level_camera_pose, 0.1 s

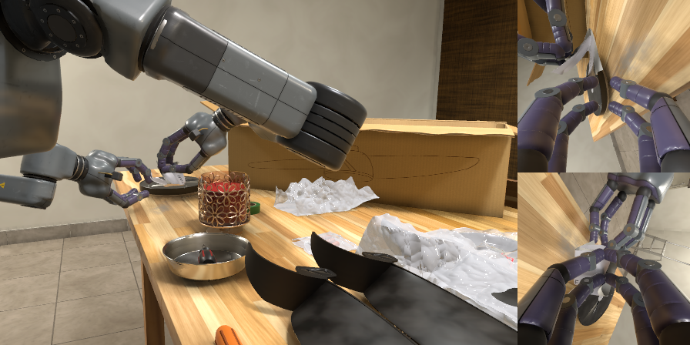R -229 181 1084, -76 62 21, -60 -79 17, 0, tips 22 -6 176, 22 7 177, -22 9 178, -22 -7 177. L -310 236 1086, 52 38 76, -21 93 -31, 16, tips 22 18 176, 22 -18 176, -22 -17 176, -22 18 176. Camera 296, 0 18 98, 100 0 0
R443545521424562521440421517000t500500500i500500500m500500500r500500500 L422559521552538576479593469016t500500500i500500500m500500500r500500500

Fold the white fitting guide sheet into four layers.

Rt500519490i500472485m500469484r500529484 L422559521552537577479593469016r500500501
